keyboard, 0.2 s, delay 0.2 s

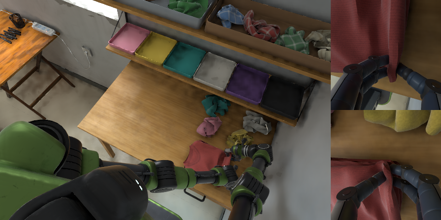R 384 1189 388, -20 97 11, 88 23 -41, 2, tips 0 -6 144, 12 13 146, -12 13 146. L 321 1188 250, -15 95 27, 88 25 -41, 4, tips 0 20 144, 12 0 145, -12 -1 145. Base. Camera 2017, 1 86 50, 100 -1 0

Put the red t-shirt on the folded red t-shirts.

R> x2 L> x4
